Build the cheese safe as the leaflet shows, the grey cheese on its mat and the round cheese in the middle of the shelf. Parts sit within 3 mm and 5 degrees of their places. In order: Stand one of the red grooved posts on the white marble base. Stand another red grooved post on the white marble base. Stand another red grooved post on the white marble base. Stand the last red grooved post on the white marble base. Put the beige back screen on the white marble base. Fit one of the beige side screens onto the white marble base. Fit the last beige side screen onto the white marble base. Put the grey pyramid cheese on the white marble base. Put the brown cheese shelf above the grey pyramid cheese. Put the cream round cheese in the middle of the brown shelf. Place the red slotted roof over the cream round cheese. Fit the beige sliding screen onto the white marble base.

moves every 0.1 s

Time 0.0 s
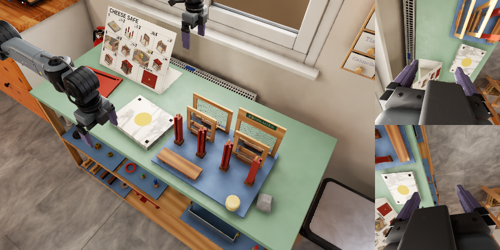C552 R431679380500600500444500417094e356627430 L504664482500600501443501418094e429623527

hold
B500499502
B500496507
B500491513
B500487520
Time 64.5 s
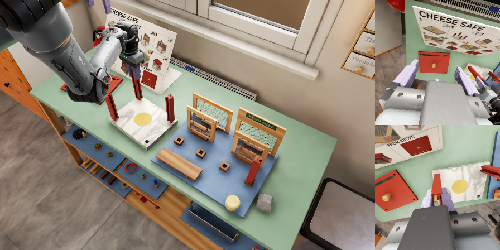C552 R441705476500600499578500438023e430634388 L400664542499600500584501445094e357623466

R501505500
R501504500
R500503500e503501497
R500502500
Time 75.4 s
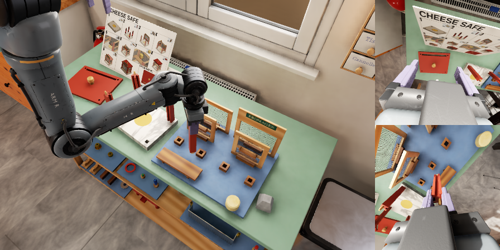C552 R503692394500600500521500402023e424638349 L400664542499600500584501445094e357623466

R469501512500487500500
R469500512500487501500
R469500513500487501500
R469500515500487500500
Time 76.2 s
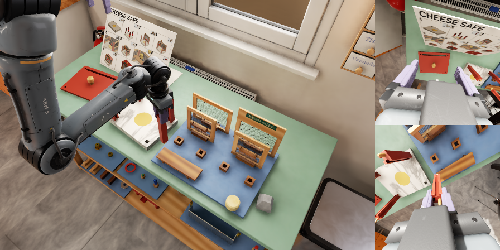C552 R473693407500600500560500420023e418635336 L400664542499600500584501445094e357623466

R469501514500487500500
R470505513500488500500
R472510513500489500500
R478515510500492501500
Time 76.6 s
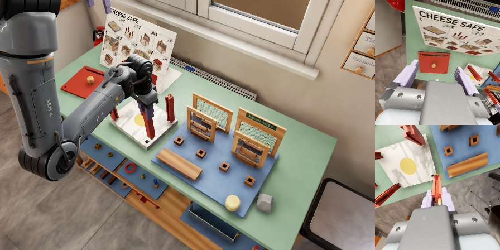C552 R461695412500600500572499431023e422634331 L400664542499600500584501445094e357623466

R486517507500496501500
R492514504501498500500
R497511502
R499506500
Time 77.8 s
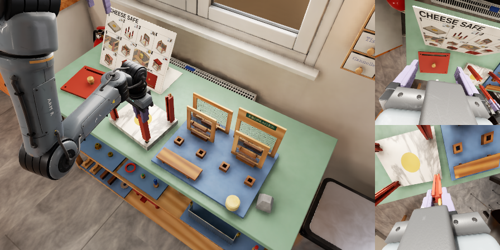C552 R456702415500600500576500436023e421634332 L400664542499600500584501445094e357623466

R500501500500499500500
hold
R500502500500499501500
hold
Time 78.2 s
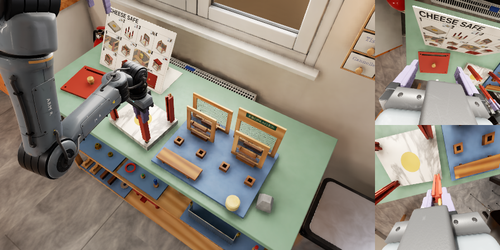C552 R456703415499600500577501437023e420634333 L400664542499600500584501445094e357623466

R500501500500499500500
hold
hold
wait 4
R499500500
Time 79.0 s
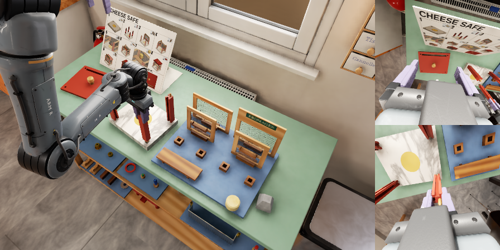C552 R456703415500600500578500437023e420634333 L400664542499600500584501445094e357623466

R498501500
hold
hold
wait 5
R500501500
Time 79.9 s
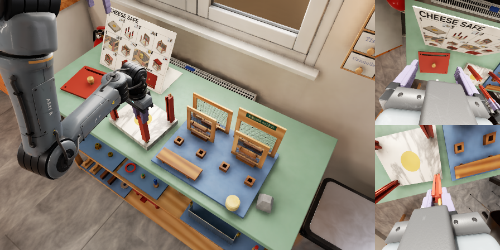C552 R455703415500600500578500437023e420634333 L400664542499600500584501445094e357623466

R500503500
R500504500
R500505501
R500505501
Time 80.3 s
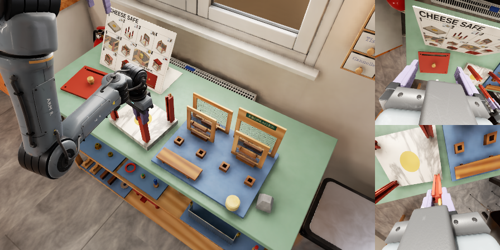C552 R455705415500600500578500437023e420635333 L400664542499600500584501445094e357623466

R500505500
R500505500
R500504500
R500503500
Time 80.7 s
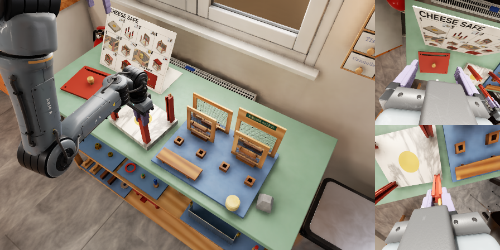C552 R455707415500600500578500437023e419635334 L400664542499600500584501445094e357623466

hold
R500501500
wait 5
R500500500500500500527
hold
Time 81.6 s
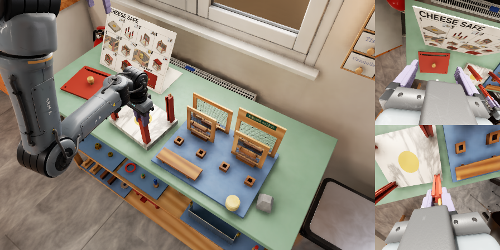C552 R455708415500600500578500437023e419635334 L400664542499600500584501445094e357623466

hold
hold
hold
hold
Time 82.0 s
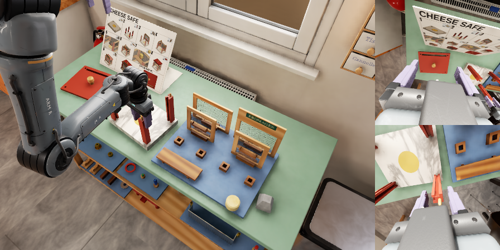C552 R455708415500600500578500437050e419635334 L400664542499600500584501445094e357623466

hold
hold
R500494501
R500487501
R500479500
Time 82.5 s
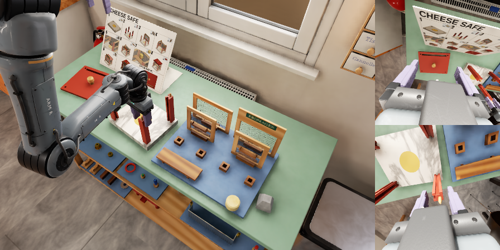C552 R455705415500600500578500437050e420635333 L400664542499600500584501445094e357623466

R500473500
R504466502500503500500
R509463505500507500500
R515473509500511500500
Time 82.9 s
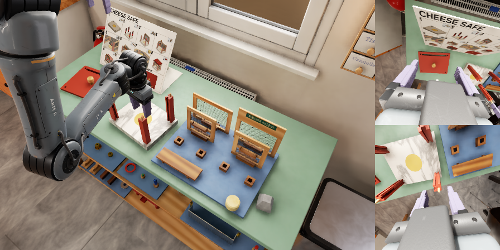C552 R457693416500600500576500435050e424635332 L400664542499600500584501445094e357623466

R520487510499514500500
R522496510500515500500
R521500510500515500500
R520501510500516500500
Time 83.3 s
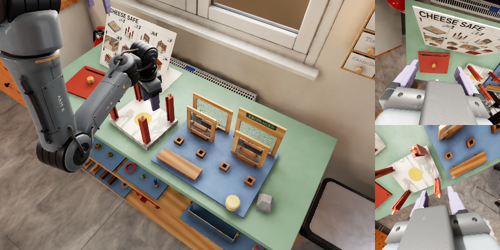C552 R466688420500600500558500419050e428637339 L400664542499600500584501445094e357623466

R522500511500516500500
R523500512500515500500
R522500513500515500500
R521500512500515500500
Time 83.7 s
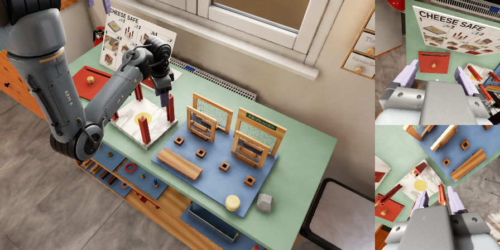C552 R476688426500600500537500407050e432638348 L400664542499600500584501445094e356623466

R521500511500515500500
R521501511500515500500
R522501511500516500500
R522499510500516499500
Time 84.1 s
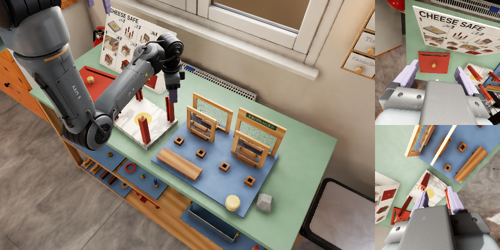C552 R485688431499600500515500401050e437639356 L400664542499600500584501445094e356623466

R522498510500515499500
R522499510500515500500
R522499510500515500500
R521499511500515500500
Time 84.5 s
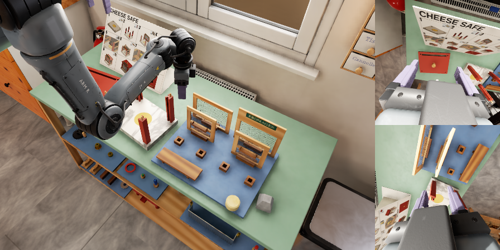C552 R494688435499600500494500400050e443638364 L400664542499600500584501445094e356623466

R522500511500516500500
R522500512500516500500
R521500511500515499500
R521501511500515499500
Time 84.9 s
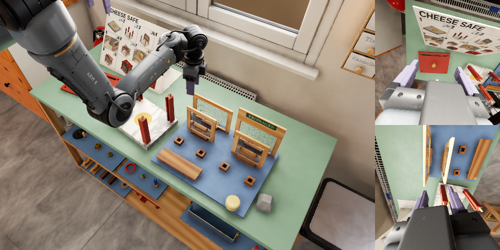C552 R505688440500600500468500405050e449636372 L400664542499600500584501445094e356623466

R521502510500515500496
R520508511500515500500
R519517511500514499488
R513529507500510499500
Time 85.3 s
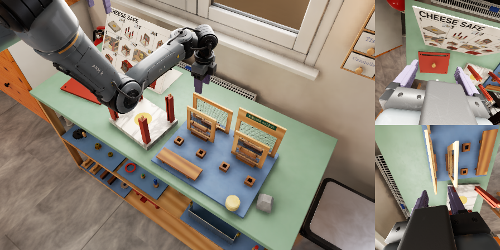C552 R514692445500600500447500415049e452633382 L400664542499600500584501445094e356623466

R506538503500504500483
R500538501500501500500
R499532501
R499524501
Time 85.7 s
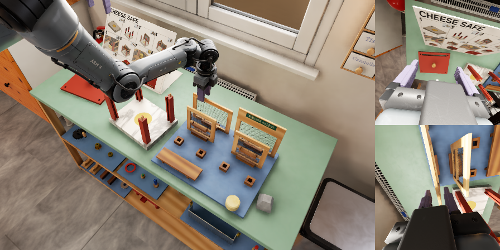C552 R515707446499600500444499417032e451631390 L400664542499600500584501445094e356623466

R500517500
R500508501
R500502500500500500497
hold
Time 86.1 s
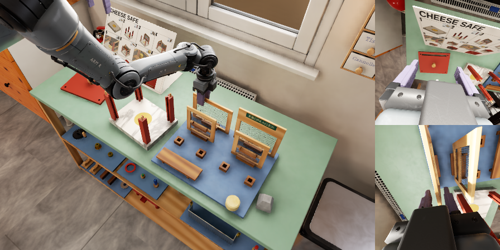C552 R515712446500600500444499417032e451630391 L400664542499600500584501445094e357623466

hold
R500500500
hold
hold
R500500499501500500490
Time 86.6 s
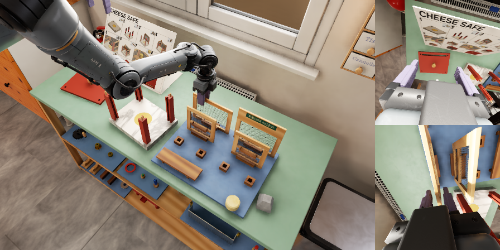C552 R515712446500600500444500417023e451630391 L400664542499600500584501445094e357623466

hold
R500500499500499499500
hold
R501500500500500500480
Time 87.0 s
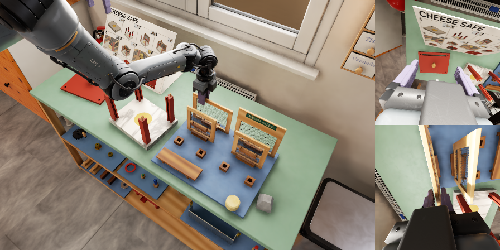C552 R515712446500600500444500417013e450630391 L400664542499600500584501445094e357623466

hold
R500500500
hold
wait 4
R500496500
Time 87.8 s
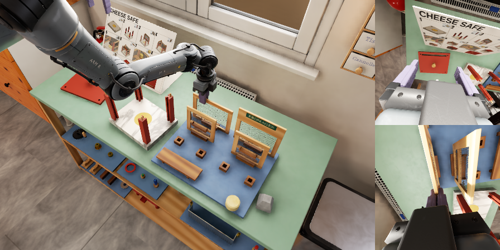C552 R515712446500600500444500417007e450630391 L400664542499600500584501445094e357623466

R501491500
R501487501
R501485501
R500487501
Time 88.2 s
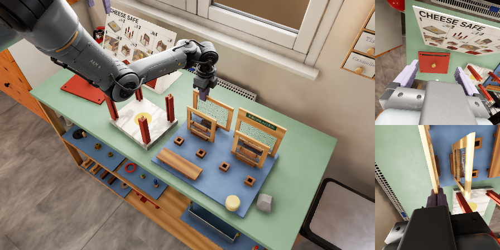C552 R515706446500600500444501417007e450631389 L400664542499600500584501445094e357623466

R500490500
R499490501
R498489501
R494486503
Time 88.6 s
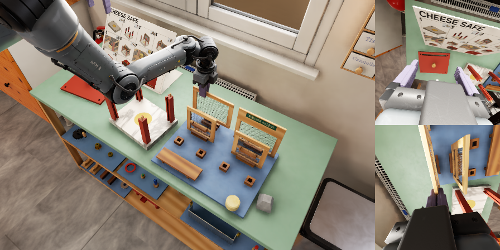C552 R515702446500600500444501417007e450632388 L400664542499600500584501445094e357623466

R490483507
R485482511500501500500
R481482514
R478484515500501500500
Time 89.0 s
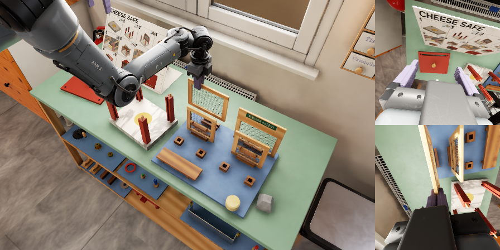C552 R508694451500600501443501417007e450632386 L400664542499600500584501445094e357623466

R476484515500502500500
R474485515
R473486516500501501500
R474485517500501501500
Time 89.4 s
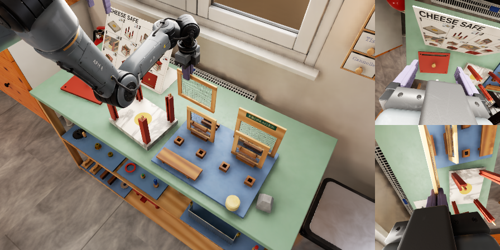C552 R497688457500600501442501419007e450633385 L400664542499600500584501445094e357623466

R476483518500502500500
R476483517
R475483516500501500500
R475484515500501501500
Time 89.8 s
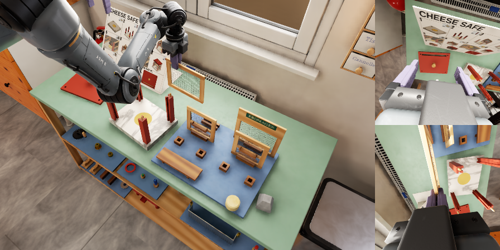C552 R486680465501600500440501420007e452632386 L400664542499600500584501445094e357623466

R476485515500502501500
R475485516
R474485516500501500500
R473485516500501500500
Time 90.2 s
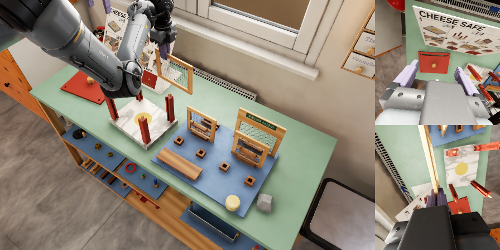C552 R476674470500600500438500421007e453630390 L400664542499600500584501445094e357623466

R472487514500502500500
R471487510
R470489502
R475493493
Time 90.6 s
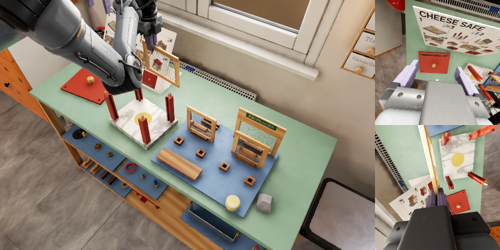C552 R464669475500600501437501423007e454629392 L400664542499600500584501445094e357623466

R481497488
R488500488
R492501491e504501493
R496501495e504500497
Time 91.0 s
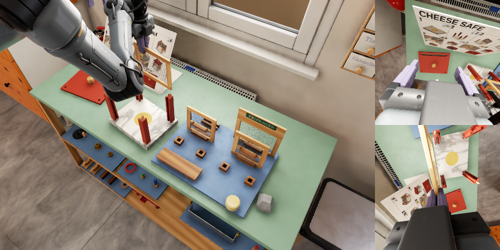C552 R456668470500600501437501423007e455630388 L400664542499600500584501445094e357623466

hold
hold
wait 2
R500500500500501500500
hold
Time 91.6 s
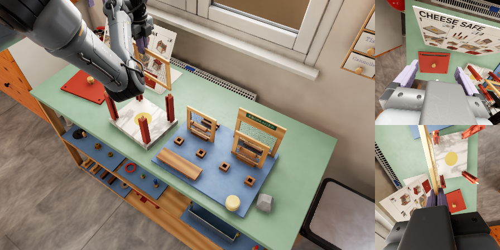C552 R456668470500600501437500423007e456630388 L400664542499600500584501445094e357623466

R500500500500500500500
hold
hold
R499500499
R498501498
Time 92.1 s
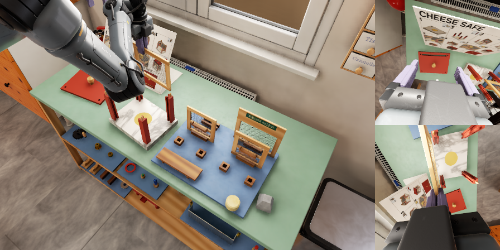C552 R455668470500600501436500423007e456630388 L400664542499600500584501445094e357623466

R497502497
R496503495
R495502495
R495502495
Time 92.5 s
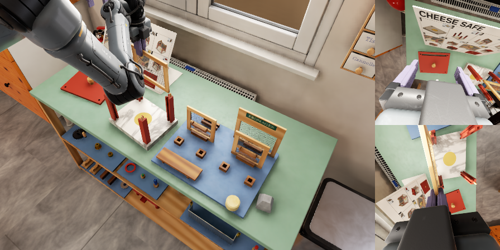C552 R454669468500600501436501423007e456631386 L400664542499600500584501445094e357623466

R496501496499500500500e496503494
R498501496
hold
hold
hold
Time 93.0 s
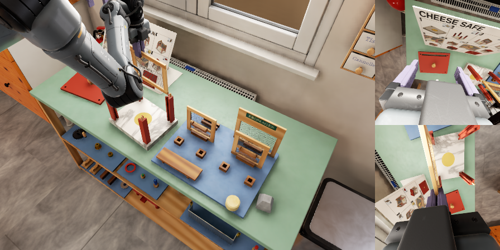C552 R453669467500600500436500423007e455632384 L400664542499600500584501445094e357623466

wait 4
R500500499
R499501499
R499501499500501500500
hold
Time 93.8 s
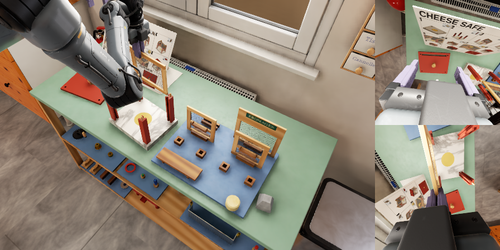C552 R452670466500600500436500423007e454632384 L400664542499600500584501445094e357623466

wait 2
R500501500
hold
R501502500
R501503501
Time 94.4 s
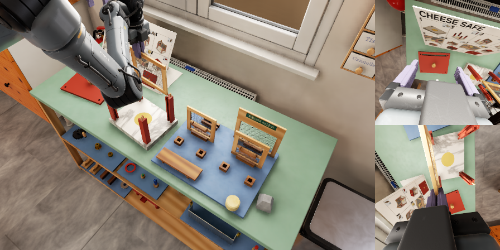C552 R453670466500600500436500423007e454632384 L400664542499600500584501445094e357623466

R500504501
R500504500
R500504499
R500505500
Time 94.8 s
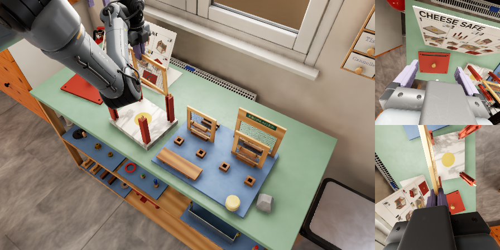C552 R453672466500600500436500423007e453632383 L400664542499600500584501445094e357623466

R500505500
R500505500
R500505499
R500504500
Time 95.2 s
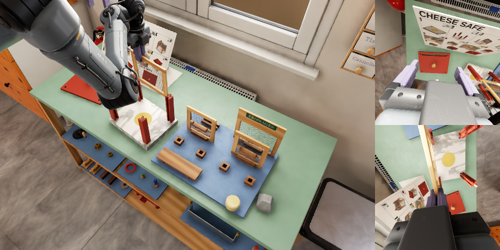C552 R453674466500600500436500423007e451633383 L400664542499600500584501445094e357623466

R500503500
R500502500
hold
R500501500
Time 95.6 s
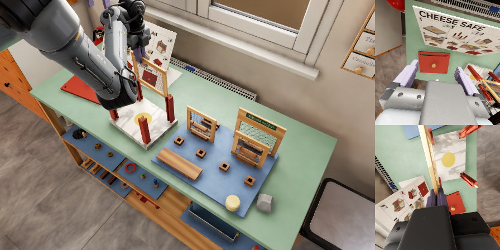C552 R453675466500600500436500423007e451633383 L400664542499600500584501445094e357623466

hold
hold
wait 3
R500500500
Re492503495
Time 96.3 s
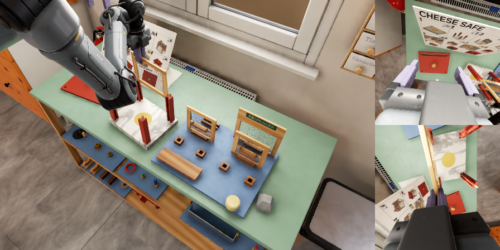C552 R453676466500600500436500423007e450633383 L400664542499600500584501445094e357623466

Re487505492
Re488504493
Re489504494
Re489503495
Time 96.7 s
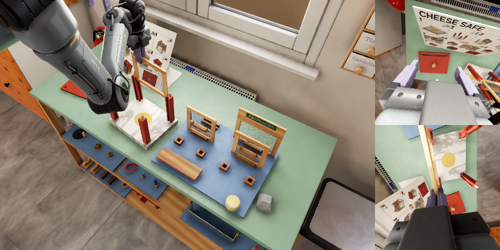C552 R453676466500600500436500423007e445635380 L400664542499600500584501445094e357623466

R500501500
R500502501
R500503501
R500504501
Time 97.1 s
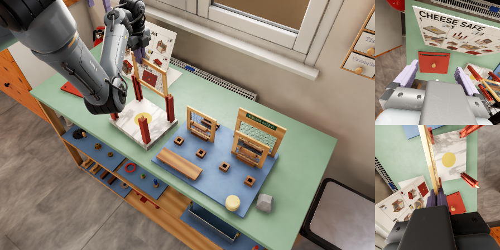C552 R453677467500600500436500423007e443635380 L400664542499600500584501445094e356623466

R500505500
R500505500
R500505500
R500505500
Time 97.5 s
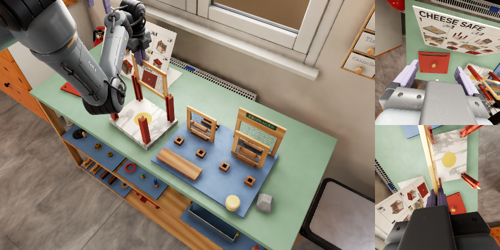C552 R453679467500600500436500423007e442636379 L400664542499600500584501445094e356623466

R500505500
R500505500
R501505500
R501505500
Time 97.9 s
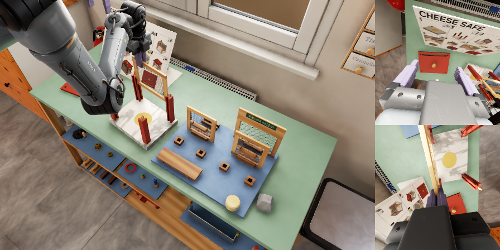C552 R453681467500600500436500423007e441636379 L400664542499600500584501445094e356623466

R500505499
R500505499
R500505499
R500505500
